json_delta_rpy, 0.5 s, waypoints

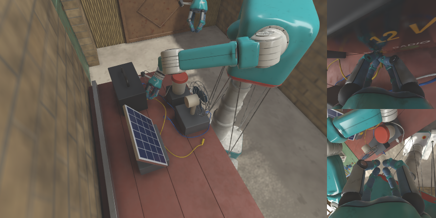R 310 48 388, -5 54 -84, -77 -56 -32, 13, tips 0 -14 123, 13 0 123, 0 13 123, -14 0 123. L 500 255 56, 32 62 -72, 93 -36 10, 0, tips 0 -1 120, 7 0 124, 0 -13 122, -11 0 122. Base. Camera 189 866 848, 20 -56 -80, -95 -32 -1

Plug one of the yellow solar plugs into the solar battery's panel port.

{"right": {"position": {"x": 1.5, "y": 1.2, "z": -0.5}, "rotation": {"roll": -0.1, "pitch": 0.1, "yaw": 0.0}, "thumb": {"thumb_x": 0.0, "thumb_y": 0.8, "thumb_z": 0.2}, "index": {"index_x": -0.4, "index_y": 0.0, "index_z": -0.4}, "middle": {"middle_x": 0.0, "middle_y": -0.2, "middle_z": -0.2}, "ring": {"ring_x": 0.1, "ring_y": 0.0, "ring_z": -0.8}}, "left": {"position": {"x": 1.1, "y": 2.7, "z": -1.8}, "rotation": {"roll": 0.3, "pitch": -0.4, "yaw": 0.1}, "thumb": {"thumb_x": 0.0, "thumb_y": 4.5, "thumb_z": -3.0}, "index": {"index_x": -8.5, "index_y": 0.0, "index_z": -11.0}, "middle": {"middle_x": 0.0, "middle_y": 10.5, "middle_z": -8.0}, "ring": {"ring_x": 9.0, "ring_y": 0.0, "ring_z": -8.0}}}
